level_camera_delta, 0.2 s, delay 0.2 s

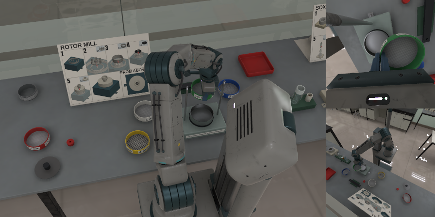R 179 1062 912, -1 100 0, -4 0 100, 3. Base. Camera 1238, 0 78 62, 100 0 0

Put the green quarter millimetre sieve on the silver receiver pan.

R508505456500468500497 B500500500
